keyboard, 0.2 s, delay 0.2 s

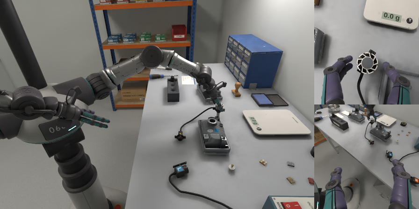R -186 305 416, 65 61 45, 65 -13 -75, 83, tips 0 -50 96, 8 49 97, -8 49 97. L 255 457 682, 47 88 3, 8 0 -100, 52, tips 0 34 97, 8 -29 97, -8 -29 97. Camera 528, -3 54 84, 100 5 0

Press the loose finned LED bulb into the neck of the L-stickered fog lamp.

L> x6 thumb 0 -3 0 index 0 3 0 middle 0 3 0
